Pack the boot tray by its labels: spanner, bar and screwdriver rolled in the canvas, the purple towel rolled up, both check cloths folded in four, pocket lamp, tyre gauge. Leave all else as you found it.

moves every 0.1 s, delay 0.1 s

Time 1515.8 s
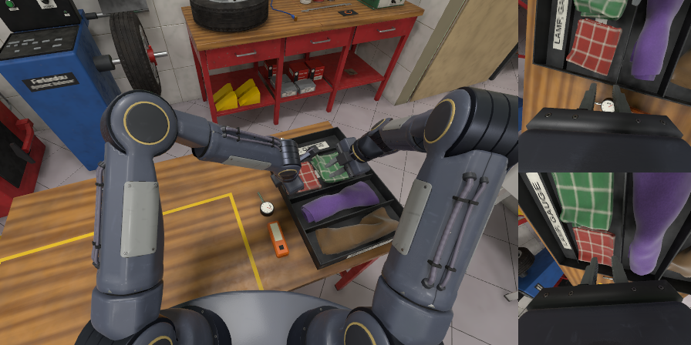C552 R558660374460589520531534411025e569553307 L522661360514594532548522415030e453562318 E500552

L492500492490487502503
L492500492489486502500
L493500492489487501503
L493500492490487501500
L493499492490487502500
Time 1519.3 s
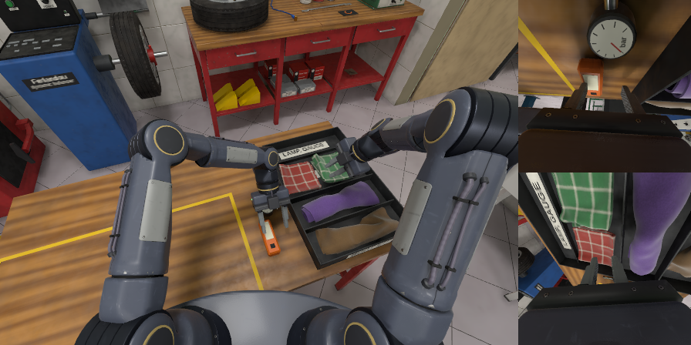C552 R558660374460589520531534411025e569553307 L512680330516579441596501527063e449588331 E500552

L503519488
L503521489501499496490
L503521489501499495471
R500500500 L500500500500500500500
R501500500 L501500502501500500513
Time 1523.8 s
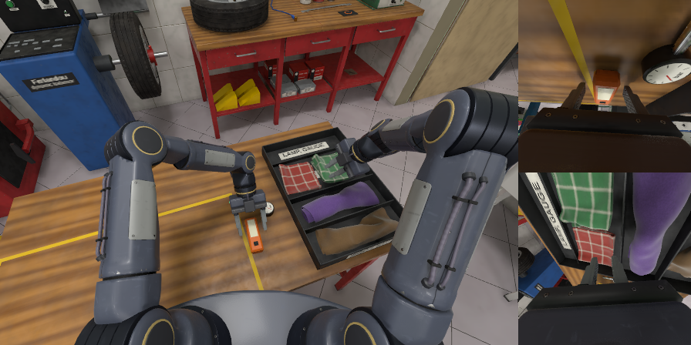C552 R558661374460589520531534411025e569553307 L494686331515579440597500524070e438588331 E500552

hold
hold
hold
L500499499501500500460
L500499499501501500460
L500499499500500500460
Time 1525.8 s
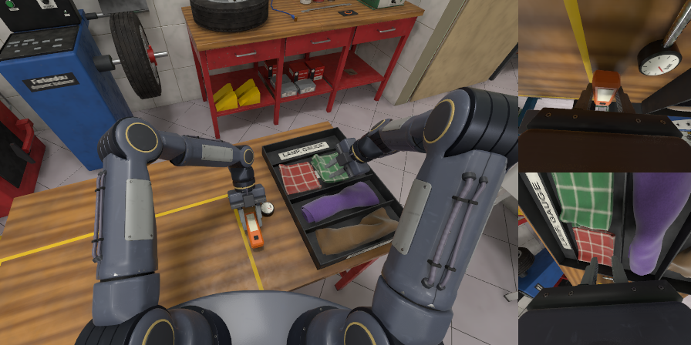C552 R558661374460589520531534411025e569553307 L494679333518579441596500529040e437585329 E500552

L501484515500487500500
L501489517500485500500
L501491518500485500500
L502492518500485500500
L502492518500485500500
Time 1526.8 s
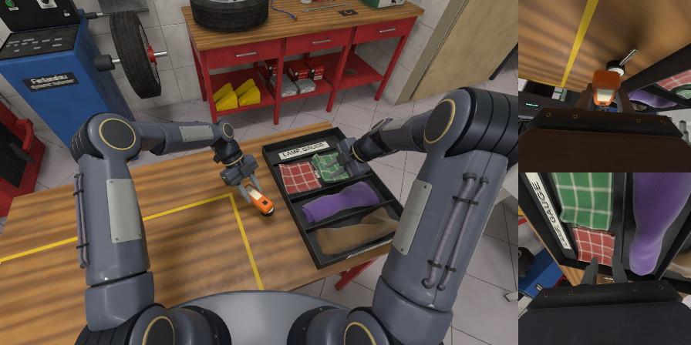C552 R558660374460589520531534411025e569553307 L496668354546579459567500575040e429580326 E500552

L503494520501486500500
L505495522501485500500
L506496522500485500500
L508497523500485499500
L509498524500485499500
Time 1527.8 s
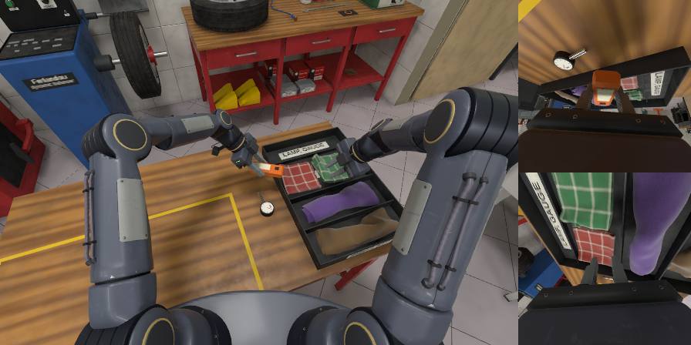C552 R558660374460589520531534411025e569553307 L503665380561579489519500598040e433581327 E500552

L510498525501485500500
L510499525501485500500
L511501525500486500500
L513502526500487500500
L515503524501488500500
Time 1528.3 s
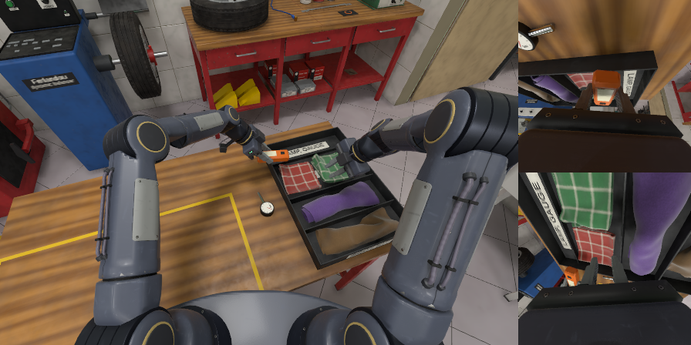C552 R558660374460589520531534411025e569553307 L509666395561579506490500600040e441583329 E500552

L517504525501490500500
L517507525500491500500
L517508522500492499500
L515506519501493499500
L511504515501495500500
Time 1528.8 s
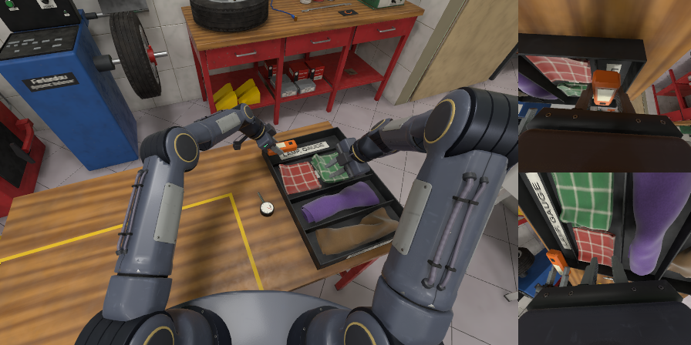C552 R558660374460589520531534411025e569553306 L519670410559579518471501596040e453593332 E500552

L507502510501497500500
L503501504
hold
hold
L499498499
hold
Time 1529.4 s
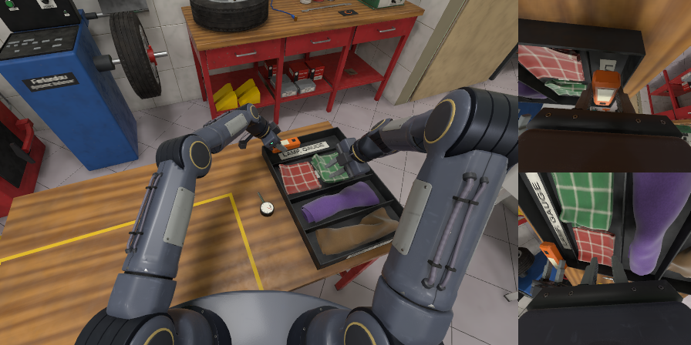C552 R558660374460589520531534411025e569553306 L522671414558579521467500594040e459598333 E500552

hold
L500502499
L500505499
L500509499
L500511500
L501513500
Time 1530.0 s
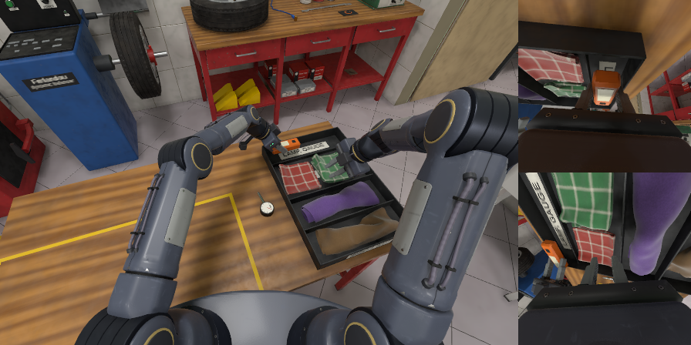C552 R558660374460589520531534411025e569553307 L522673414558579521467500594040e459601334 E500552

L500512500
L500513499
L500511500
L500512499
L499509499
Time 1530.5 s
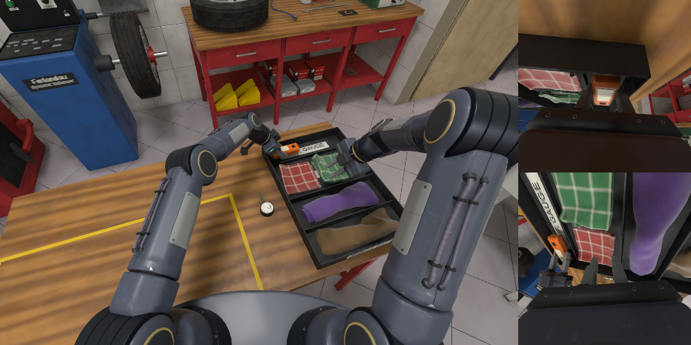C552 R558660374460589520531534411025e569553307 L523681415558579520467500594040e461607334 E500552

L499507499
L499503499
L499501498
hold
hold
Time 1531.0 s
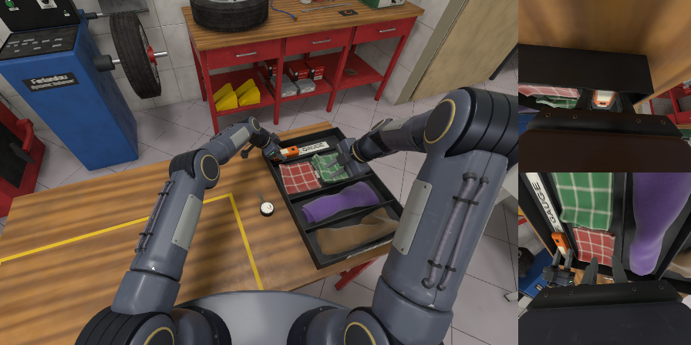C552 R558660374460589520531534411025e569553307 L523685415558579521467500594040e462611334 E500552

hold
L500499499500500500514
L500499499500500500506
hold
hold
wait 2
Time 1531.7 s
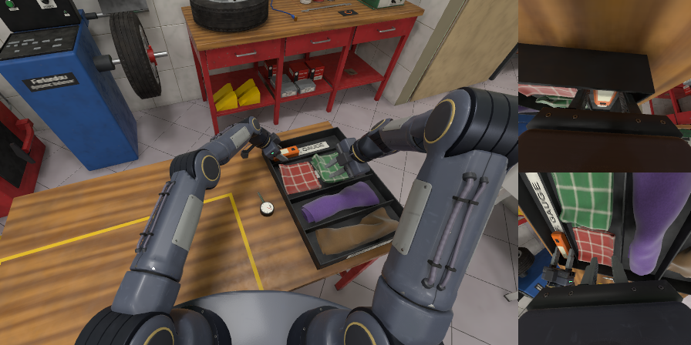C552 R558660374460589520531534411025e569553307 L523685415558579521467500594048e462611334 E500552

L498498498
L494490496
L490479494
L484468492
L479463489500500500505e474462496
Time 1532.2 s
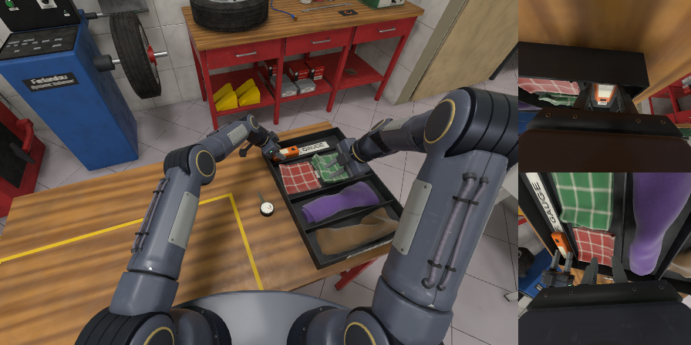C552 R558661374460589520531534411025e569553306 L521681414558579521467500594046e459605334 E500552

L476463487
L474466485500500500508
L473473481499500502500
L470479477500500504507
L468483473500500505500
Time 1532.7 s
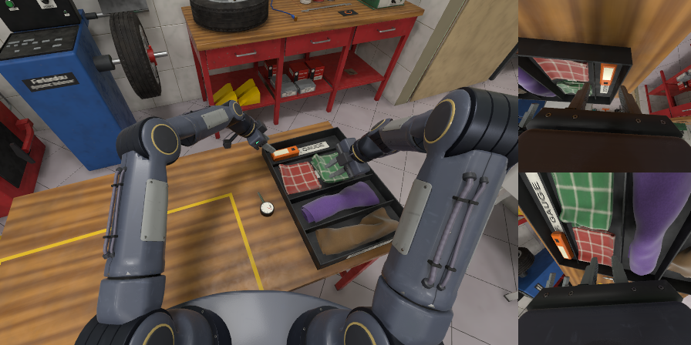C552 R558660374460589520531534411025e569553307 L510664408558579521466499594054e445583329 E500552

L466484472500499505507
L466486471500499505500
L467486470500500505506
L468486470500500505500
L467487470500499505506
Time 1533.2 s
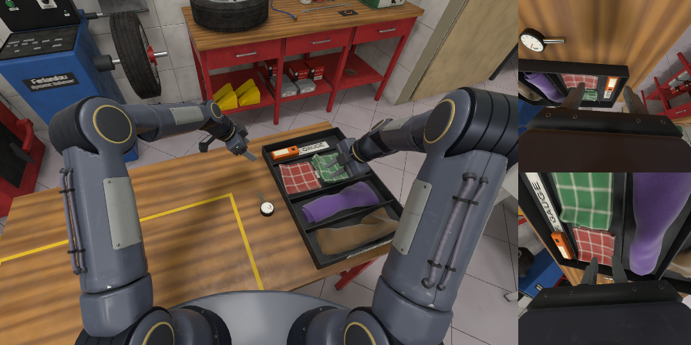C552 R558660374460589520531534411025e569553307 L490655392549584523465495594072e433564317 E500552

L467488471500499505500
L467489471500500505504
L465492471499501506500
L464494471499501506504
L464496471500502505500e483488475
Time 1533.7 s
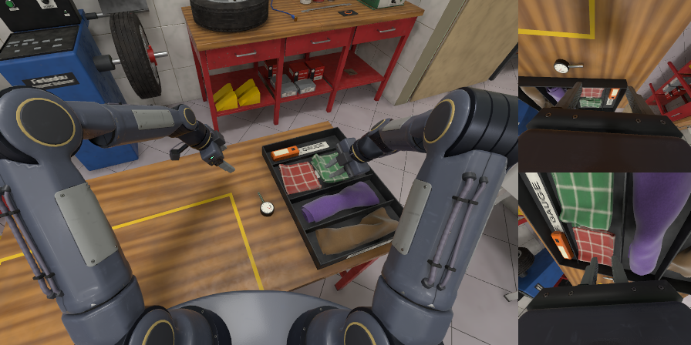C552 R558660374460589520531534411025e569553307 L472649376541588523465491593082e426551302 E500552

L464497470500503505504
L464497469500503505500
L464497469500502505504
L463497469500502505500
L464497469500502505504
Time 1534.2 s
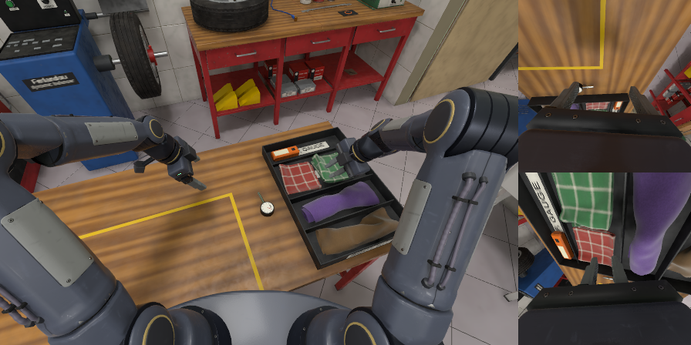C552 R558660374460589520531534411025e569553307 L454647361534591523470488595094e418544287 E500552

L464498469500502506500
L465498471500503506504
L465498471500503505500
L464498471500502505503
L465498470500502505500
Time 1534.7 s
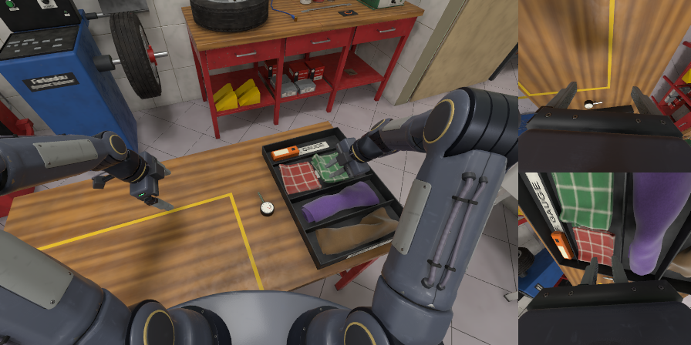C552 R558660374460589520531534411025e569553307 L432646343525594522476484596102e416539271 E500552

L467497470500502505503
L469497473500502505500
L473497477500502505500
L480497483
L486498487500501502500
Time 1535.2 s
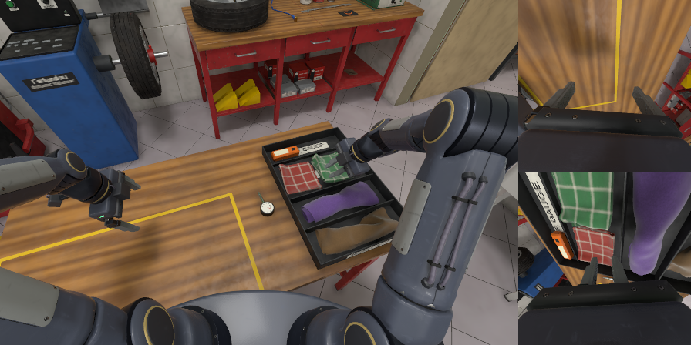C552 R558660374460589520531534411025e569553307 L415645329517596522481481596108e417536259 E500552

L493499493
hold
hold
hold
L500499499
R497499498500501499503
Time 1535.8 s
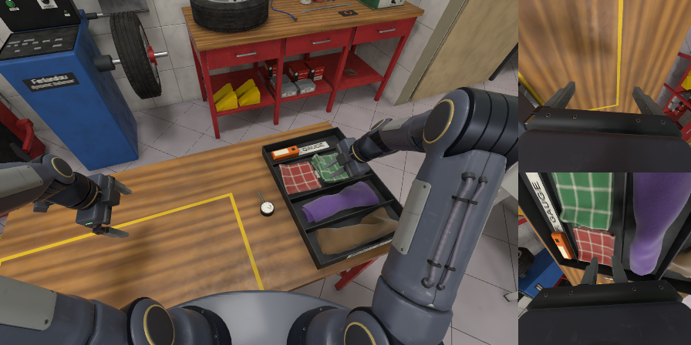C552 R558660374460589520531534411025e569553307 L411644326515596521482481597108e418535257 E500552

R491500496498504496500
R482500495497507493508
R475500494496509490500
R473501493495511489506
R472502492495511488500
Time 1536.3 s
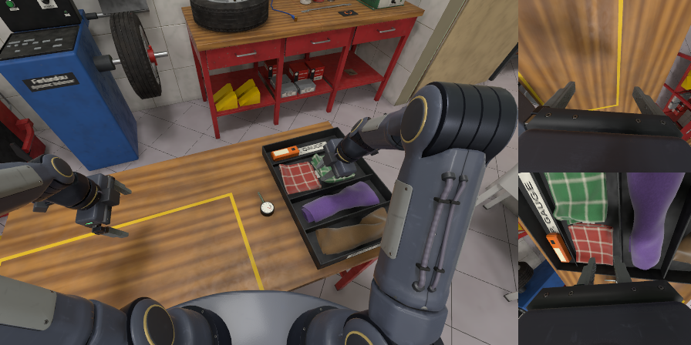C552 R549661372473594519524526407038e559550306 L411644325515596521482481597108e418535256 E500552

R473502491495511488505
R472501491495511489500
R472500492496511489506
R472499493496511488500
R472500492495512488505
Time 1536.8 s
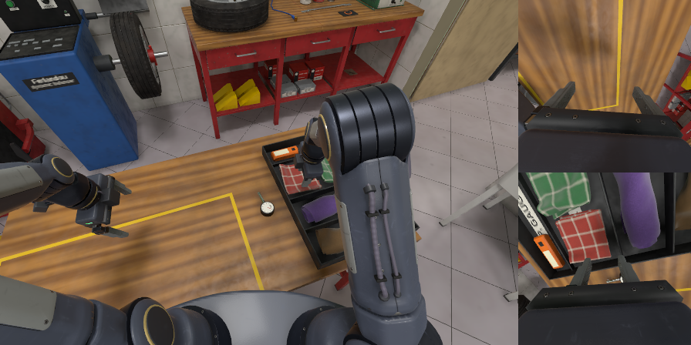C552 R534662368498599514508514401050e531550303 L411644326515596521482481597108e418535256 E500552

R472500492495512488500
R474501491495511489505
R475503490495511489500
R474507489495511489505
R474512488495511489500
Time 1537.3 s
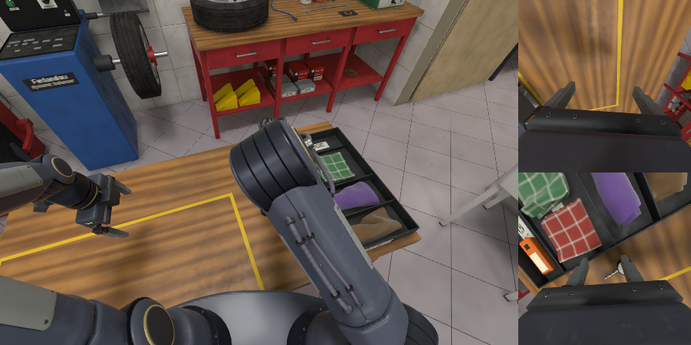C552 R519663364522597502488505401065e504560298 L411644326515596521482481597108e418536257 E500552

R476516487495511489504
R476519486495511489500
R477519486496511489504
R479518488496509490500
R484514490496507493500
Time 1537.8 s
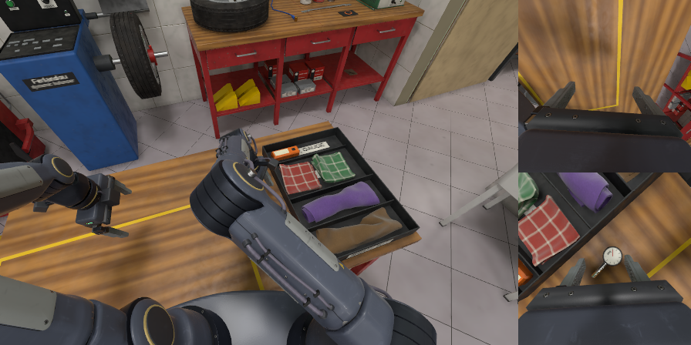C552 R505672357541590487468501405073e489578297 L411644326515596521482481597108e419535256 E500552

R489511492497506495500
R494506495499503497500
R498502498500501499500
R501499499500500500504
hold
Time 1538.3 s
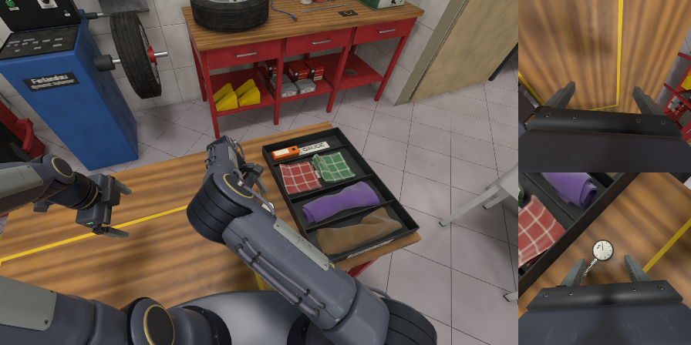C552 R500676354547586481462500408073e485587298 L411644326515596521482481597108e419535256 E500552

hold
hold
R501500499500500500504
R501500499500500500497
hold
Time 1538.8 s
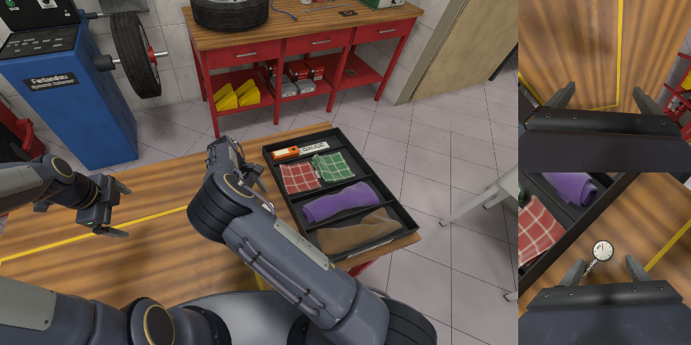C552 R501676354547586481462500408077e485587298 L411644326515596521482481597108e419535256 E500552

hold
hold
hold
R501499500
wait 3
R503502498
R505506497
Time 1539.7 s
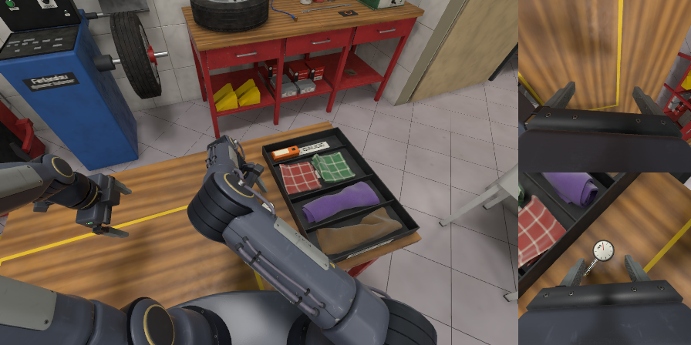C552 R501676355547586481462500408074e485587298 L411644326515596521482481597108e418535256 E500552

R507510497
R508512497
R508512497
R508512496
R507511496
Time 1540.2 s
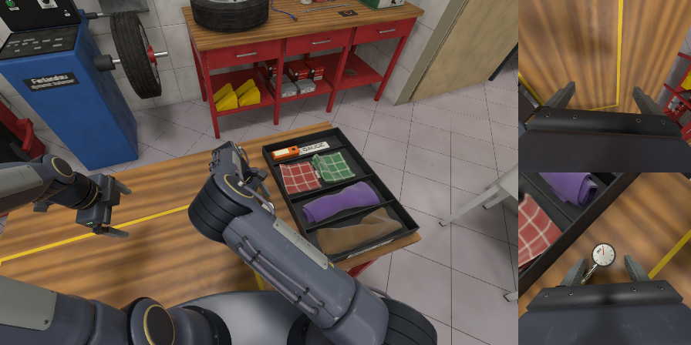C552 R504682354547586481462500408074e485589299 L411644326515596521482481597108e418535256 E500552

R506509497
R505507498e498505500
R503505498e498505499
R502502498
hold
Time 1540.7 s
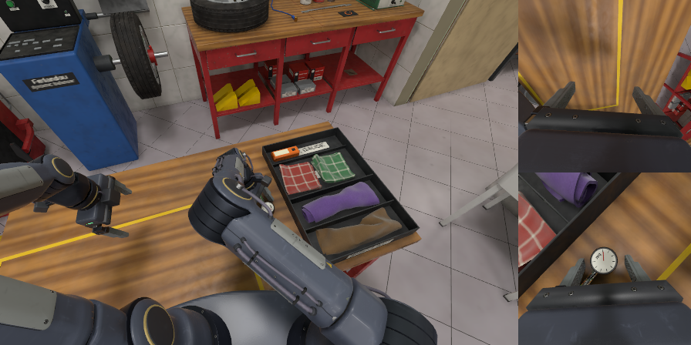C552 R506687352547586481462500408074e484592299 L411644326515596521482481597108e418536257 E500552

hold
hold
R501499500500500501466
hold
hold
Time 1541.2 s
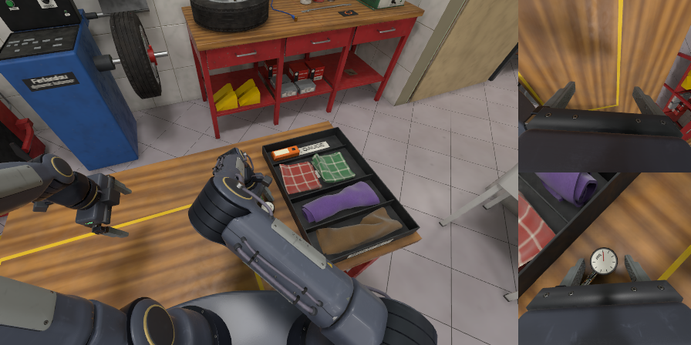C552 R507687352546587481462500408074e484591299 L411644326515596521482481597108e419535256 E500552

hold
hold
hold
hold
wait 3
R500491501500499500500
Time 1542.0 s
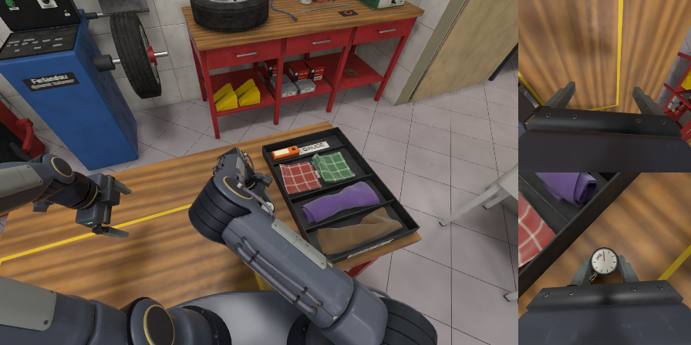C552 R507687352546587481462500408049e484591299 L411644326515596521482481597108e419535256 E500552

R499481503500498500500
R500472505501496500500
R503470507500493500500
R508474512500489500500
R513479516500486500500
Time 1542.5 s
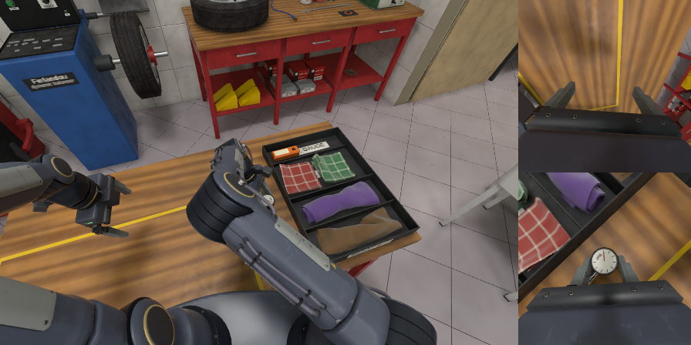C552 R507676355547587484468500405049e486585297 L411644326515596521482481597108e419535256 E500552

R515482517500485499500
R516483517500485500500
R517485518500485500500
R518487520501484500500
R519491521500484500500
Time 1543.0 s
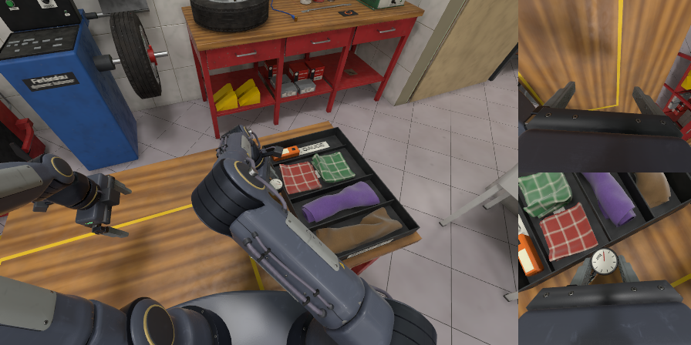C552 R514667365550587498496500400049e489578298 L411644326515596521482481597108e419535256 E500552

R521493523500485500500
R521496524501485500500
R522498524501485500500
R522499525500485500500
R522499526500484500500
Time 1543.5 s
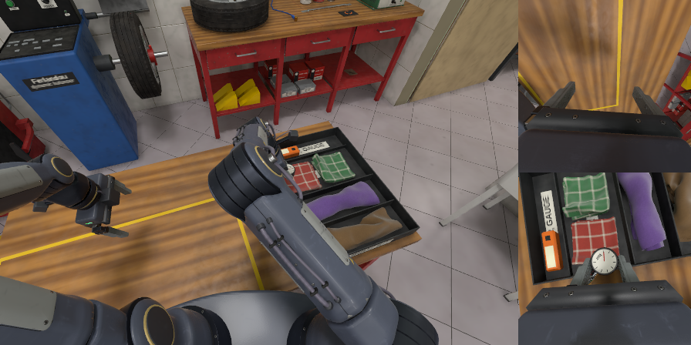C552 R525664378548587513525500403049e496574302 L411644326515596521482481597108e418535256 E500552

R522499527500484500500
R521499526501484500500
R521498525501485500500
R521499524500485500500
R521500524500485501500
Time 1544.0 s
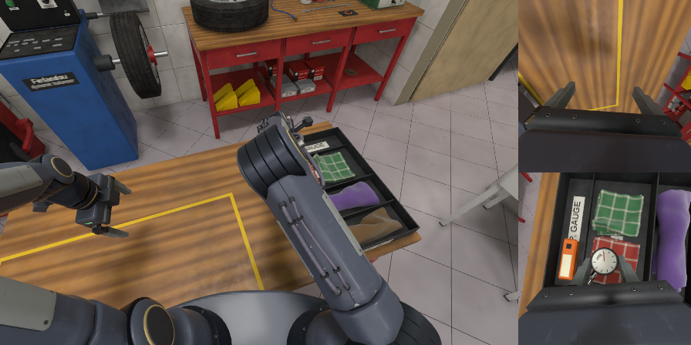C552 R537664393543586526553500415049e506572311 L411644325515596521482481597108e418535256 E500552

R521500524501485501500
R521502525501485500500
R521505527500485500500
R522507529500485500500
R523509529501486500500
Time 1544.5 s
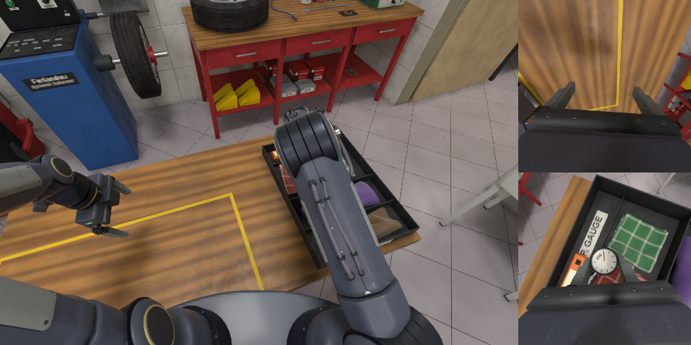C552 R548666408533587537575499434049e521573320 L411644325515596522482481597108e418535256 E500552

R522510528501486501500
R521510528500486501500
R521509525500487500500
R518508522501488500500
R513506517501491500500
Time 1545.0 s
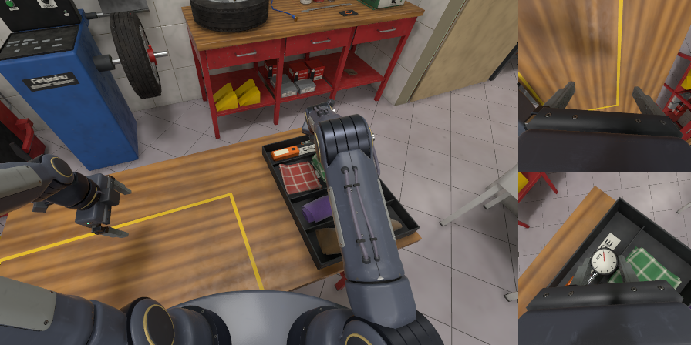C552 R559671423522587544590499456049e540582329 L411644325515596522482481597108e418535256 E500552

R508503510500495500500
R503501504500497500500
hold
R500499499
hold
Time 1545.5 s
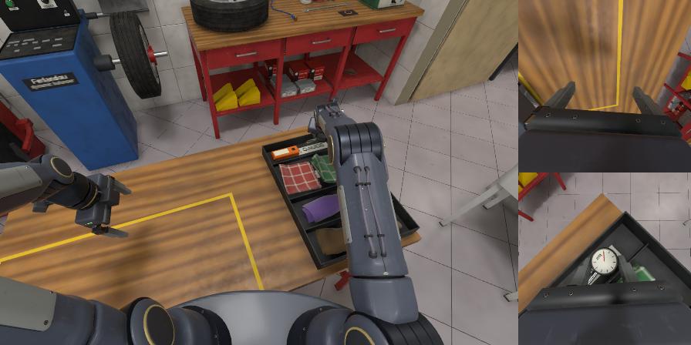C552 R563673429518587547594500465049e547587332 L411644325515596521482481597108e418535256 E500552

hold
R501502500
R501505500
R501508500
R501510501
R501511501
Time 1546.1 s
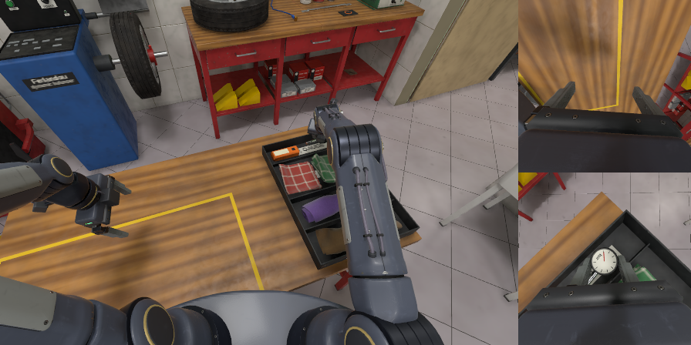C552 R563675429518587546594500465049e547589332 L411644325515596521482481597108e418535256 E500552

R501510500
R501510500
R501510501
R501509501
R501508500
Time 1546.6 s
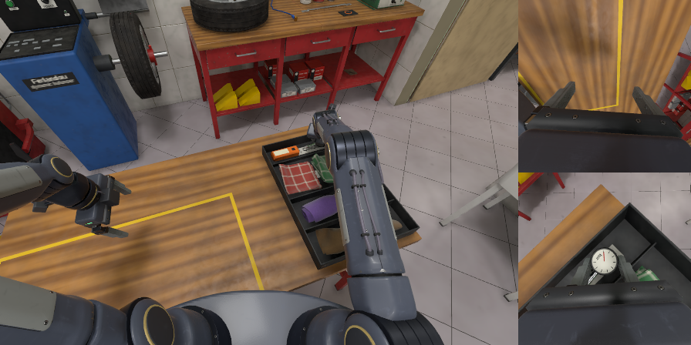C552 R564682430518587546594500465049e547595334 L411644325515596521482481597108e418535256 E500552

R501506500
R500504500
hold
hold
hold
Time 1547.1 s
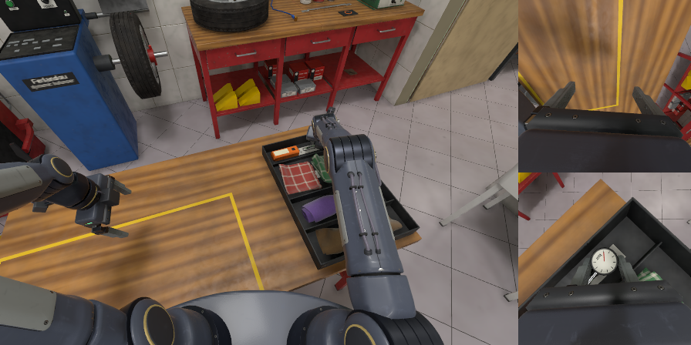C552 R564686431518587547594500465049e548598334 L411644325515596521482481597108e418535256 E500552

hold
R500499499500500501514
R500499499500500501506
hold
hold
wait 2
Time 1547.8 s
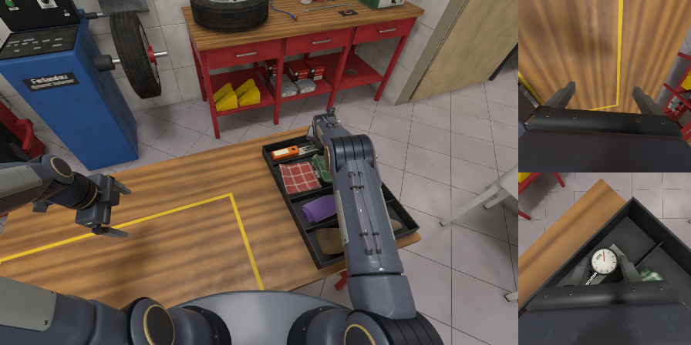C552 R564685431517587546594500465056e548598334 L411644325515596521482481597108e418535256 E500552

R501498498
R500490497
R498480496
R497470491501500500505
R498464486
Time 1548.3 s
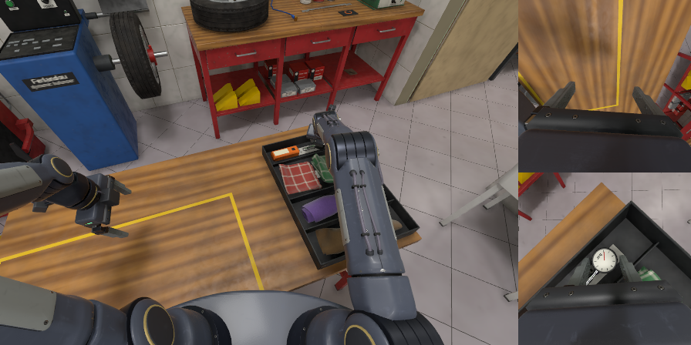C552 R563681430517587547594500465055e547594333 L411644325515596521482481597108e418535256 E500552

R498461482500500500500
R498465479499500500505
R499469474497499500500
R501474469495498501506
R502478465494497501500
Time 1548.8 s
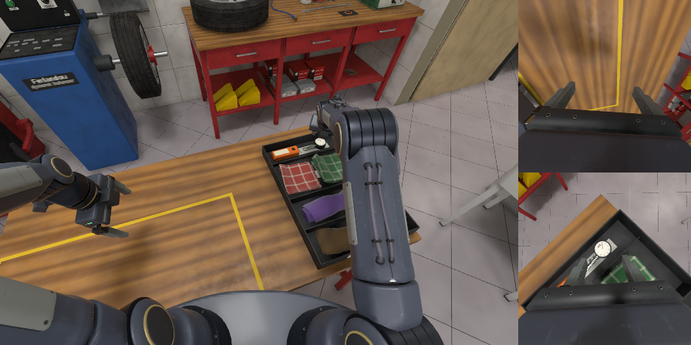C552 R562663420517587546594500466065e546573325 L411644325515596521482481597108e418535256 E500552

R502480462494496501505
R502482461494496502500e507471478
R501482461494496502506
R501482461493496501500
R502482461493496501506
